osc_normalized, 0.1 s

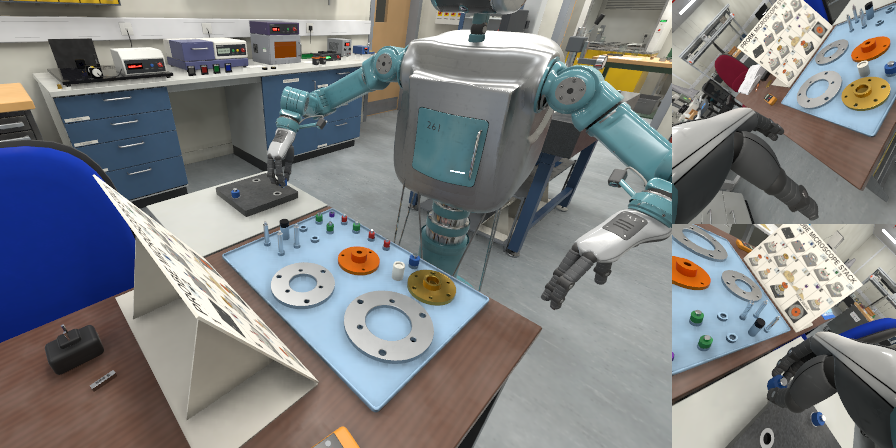R 472 -322 101, 0 1 -100, 96 27 0, 15, tips 16 30 124, 25 60 126, 7 61 126. L 470 400 153, 0 0 -100, -91 42 0, 96, tips 15 12 123, 21 -106 124, 4 -106 125. Base. Camera 1034 378 514, -64 -56 -53, -67 74 3

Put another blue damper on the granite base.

[-0.024, -0.098, 0.000, -0.006, 0.000, -0.049, 0.99, 0.000, 0.000, 0.000, 0.000, 0.000, 0.000, 0.000, 0.000, 0.000, 0.000, 0.000, 0.000, 0.000, 0.000, 0.000, -1.00, 0.000, 0.000, 0.000, 0.000, 0.000, 0.000, 0.000, 0.000, 0.000, 0.000, 0.000, 0.000]
